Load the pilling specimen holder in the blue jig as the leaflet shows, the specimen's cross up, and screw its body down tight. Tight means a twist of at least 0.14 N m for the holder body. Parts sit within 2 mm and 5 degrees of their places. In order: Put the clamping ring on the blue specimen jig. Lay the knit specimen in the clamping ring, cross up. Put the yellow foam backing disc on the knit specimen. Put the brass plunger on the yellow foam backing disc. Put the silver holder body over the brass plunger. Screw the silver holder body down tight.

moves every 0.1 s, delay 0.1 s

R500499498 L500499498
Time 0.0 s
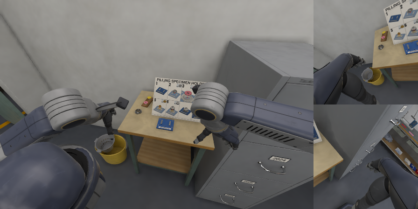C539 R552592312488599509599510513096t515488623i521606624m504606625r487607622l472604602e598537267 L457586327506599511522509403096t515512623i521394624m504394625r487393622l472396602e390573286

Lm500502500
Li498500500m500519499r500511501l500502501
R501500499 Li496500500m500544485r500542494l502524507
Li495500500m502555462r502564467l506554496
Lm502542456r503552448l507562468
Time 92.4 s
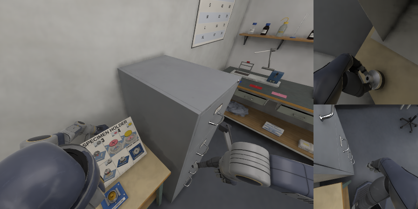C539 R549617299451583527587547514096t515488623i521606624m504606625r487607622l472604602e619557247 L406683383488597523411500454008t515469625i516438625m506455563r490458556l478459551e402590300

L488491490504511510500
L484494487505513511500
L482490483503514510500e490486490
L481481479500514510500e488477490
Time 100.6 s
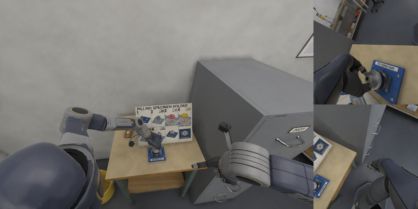C539 R549617299451583527587547514096t515488623i521606624m504606625r487607622l472604602e619557248 L500678356513597521414500552008t514469624i516438626m506455563r490457556l478458550e424581326

L500501499
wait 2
Lt501491498i501510497
Lt501496499i501504499
L500499499t500501500i500499500
Lt500502500i500498500
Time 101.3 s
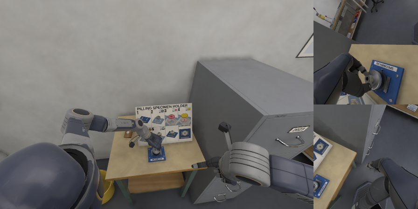C539 R549617299451583527587547514096t515488623i521606624m504606625r487607622l472604602e619557248 L500680356513597521414500552009t515470624i516437626m506455563r490457556l478458550e424583326

Lt500503500i500497500
Lt500504500i500496500
Lt500506500i499494500m500501504r500502504l500501503
Lm500502507
Lm500502507r500502507l501502506
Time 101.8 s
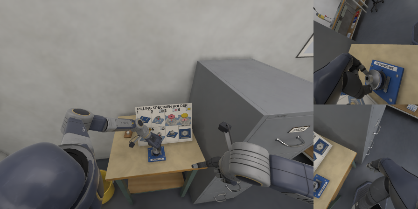C539 R549617299451583527587547514096t515488623i521606624m504606625r487607622l472604602e619557248 L500680356513597521414500552017t514475625i515431626m506456565r490458558l478459552e424582326

Lr500500504l501501503
Lm500501503r500500504
Lm500500502r500500502l500500502
L500498499m500500502r500500502
Lt501500500m500500502r500500502
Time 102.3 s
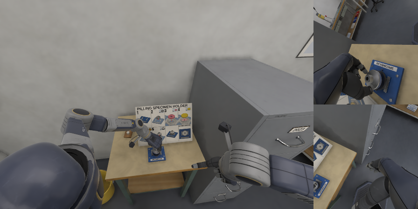C539 R549617299451583527587547514096t515488623i521606624m504606625r487607622l472604602e619557248 L500680356513597521414500552019t514477624i515429626m507458571r490459563l479461556e424582326

Lm500500502l500500502
Lm500499502r500501501
Lr500501501
Ll501500501
L500490499
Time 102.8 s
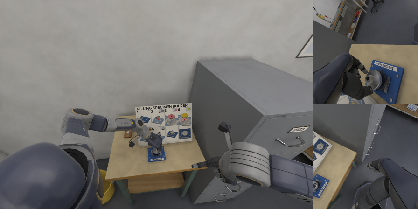C539 R549617299451583527587547514096t515488623i521606624m504606625r487607622l472604602e619557248 L500679356513597521414500552019t515477625i515429626m507457574r490460566l478461559e424582326

L501479499500499499500
L504473498500497494500
L507474497499496488500
L510478496499495486500
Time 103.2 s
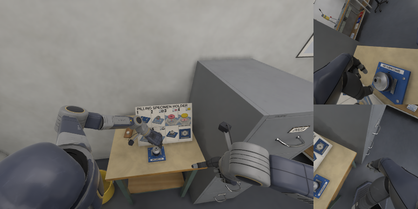C539 R549617299451583527587547514096t515488623i521606624m504606625r487607622l472604602e618557248 L502671356518596522413505549019t515477625i515429626m507457574r490460566l479461560e421578325

L514483496501493486500
L517487495503490488500
L518489494506488490500
L517491494507488494500
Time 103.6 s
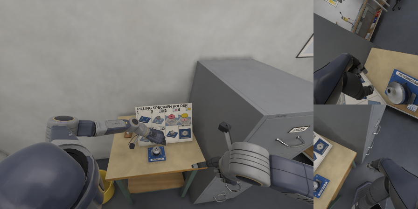C539 R549617299451583527587547514096t515488623i521606624m504606625r487607622l472604602e619557248 L509664355533590527410521538019t515477625i515429626m507457574r490460566l479461560e414584318

L515493495508488498500
L513494495508489500500
L511495495507490501500
L510495496507491501500
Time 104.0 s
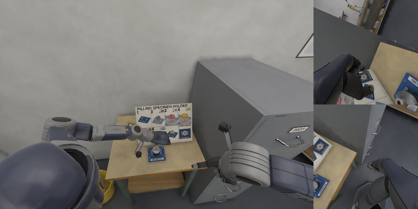C539 R549617299451583527587547514096t515488623i521606624m504606625r487607622l472604602e619557248 L515661354530585543405521525019t515477625i515429626m507457574r490460566l479461560e412584316

L510495496507491501500
L510496496506491502500
L510495497507491503500
L510495497507491503500e531479523
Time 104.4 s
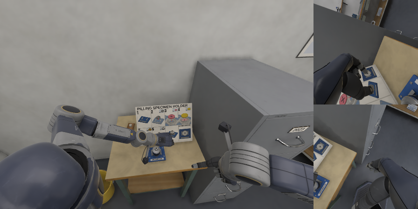C539 R549617299451583527587547514096t515488623i521606624m504606625r487607622l472604602e619557248 L519659353521581554402516514019t515477625i515429626m507457574r490460566l479461560e418577323

L510495496507491502500e530486519
L509494497506492501500
L507494497505493501500
L504496498503496501500
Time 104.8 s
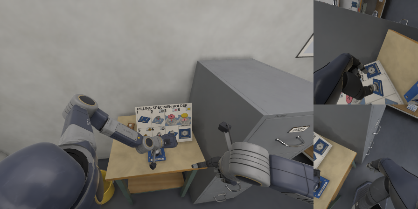C539 R549617299451583527587547514096t515488623i521606624m504606625r487607622l472604602e618557248 L522656352512577563401513502019t515477625i515429626m507457574r490460566l479461560e429571331

hold
hold
hold
Le492511495
L500500498e480526487
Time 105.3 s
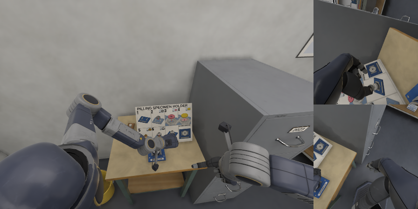C539 R549617299451583527587547514096t515488623i521606624m504606625r487607622l472604602e618557248 L523656352510576565401513500019t515477625i515429626m507457574r490460566l479461560e432570332

Le475534481
Le479535479
Le482534478
Le486533477
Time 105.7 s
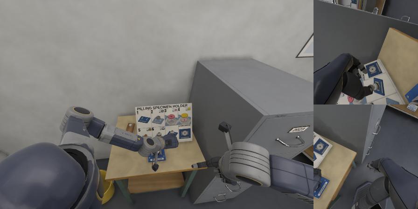C539 R549617299451583527587547514096t515488623i521606624m504606625r487607622l472604602e619557248 L523656352510576565401513500019t515477625i515429626m507457574r490460566l479461560e423583325

Le489532476
L500500499e492531475
Le495531475
Le497530474
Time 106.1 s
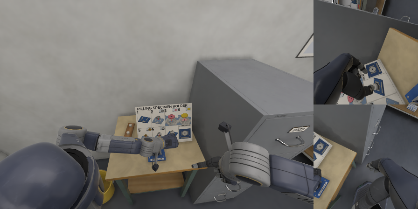C539 R549617299451583527587547514096t515488623i521606624m504606625r487607622l472604602e618557248 L523656352510575565401513500019t515477625i515429626m507457574r490460566l479461560e418597314

Le500529474
L500499498e503529473
Le506529472
Le509528471
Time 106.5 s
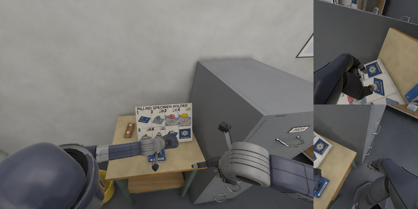C539 R549617299451583527587547514096t515488623i521606624m504606625r487607622l472604602e619557248 L523656352510575565401513500019t515477625i515429626m507457574r490460566l479461560e417610303

Le512527470
L500500499e515527469
Le519526468
L500500498e523525466
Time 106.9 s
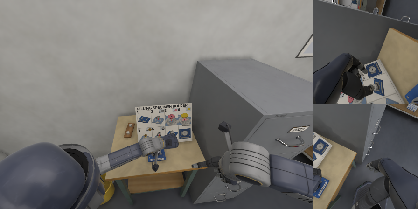C539 R549617299451583527587547514096t515488623i521606624m504606625r487607622l472604602e619557248 L523656352510575565401513500019t515477625i515429626m507457574r490460566l479461560e421622289

Le527523466
Le522516476
L500499499
hold
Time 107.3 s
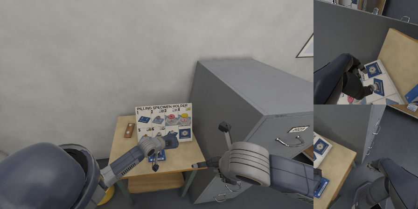C539 R549617299451583527587547514096t515488623i521606624m504606625r487607622l472604602e618557248 L523656352510575565401513500019t515477625i515429626m507457574r490460566l479461560e431631276

hold
hold
L497502499498502500500
L494503500496505501500
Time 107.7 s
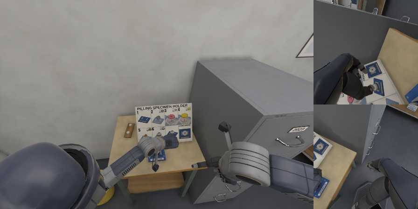C539 R549617299451583527587547514096t515488623i521606624m504606625r487607622l472604602e619557248 L523656352510575565401513500019t515477625i515429626m507457574r490460566l479461560e431631275

L489505503494506502500e483486523
L486506505493507503500e482482526
L484506506492508504500
L483504507492508504500
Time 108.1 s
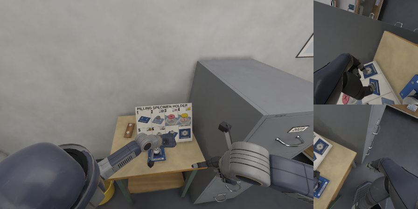C539 R549617299451583527587547514096t515488623i521606624m504606625r487607622l472604602e618557248 L519659353512581558401510508019t515477625i515429626m507457574r490460566l479461560e424626284

L483503507492508504500
L483503506491509505500
L484502505490510505500
L485502504489511505500
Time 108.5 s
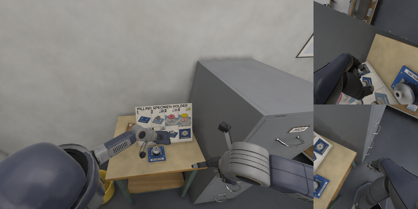C539 R549617299451583527587547514096t515488623i521606624m504606625r487607622l472604602e619557248 L512661356513588546402505519019t515477625i515429626m507457574r490460566l479461560e418616296

L486502503489512505500
L488502502489513505500
L490503500489513505500
L491504499490512505500
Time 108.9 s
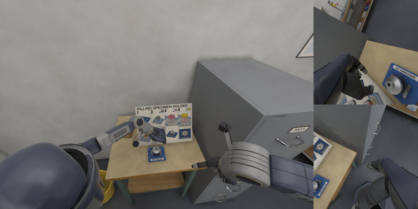C539 R549617299451583527587547514096t515488623i521606624m504606625r487607622l472604602e619557248 L506663357513595528407502536019t515477625i515429626m507457574r490460566l479461560e419609305

L492507499490512506500
L493510499490512506500
L494516498490512506500
L495521498491512507500e526493521
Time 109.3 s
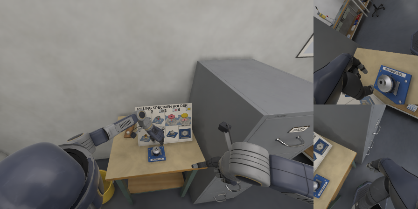C539 R549617299451583527587547514096t515488623i521606624m504606625r487607622l472604602e619557248 L502666357508599511415501553019t515477625i515429626m507457574r490460566l479461560e425605314

L497522498494509506500e524495517
L498520499496506504500
L498512498498503502500
L499503498
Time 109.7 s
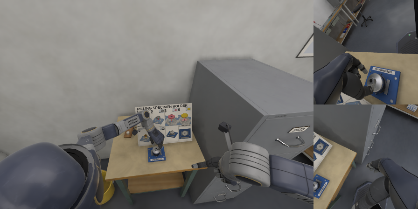C539 R549617299451583527587547514096t515488623i521606624m504606625r487607622l472604602e618557248 L500676356501600500423501564019t515477625i515429626m507457574r490460566l479461560e434603321

hold
hold
hold
Lt500503501i501495501m499500505
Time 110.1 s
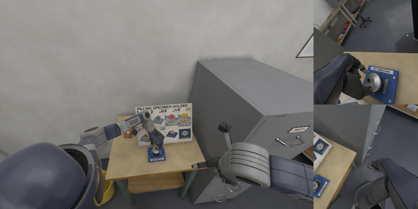C539 R549617299451583527587547514096t515488623i521606624m504606625r487607622l472604602e619557248 L500676356500600499424501565019t515477625i515429626m507457574r490460566l479461560e435604321

Lt500514502i502485502m499496521
Lt500526500i504474500m498475542
Lt500530498i507472498m499450545
Lt500522497i506480497m500441529
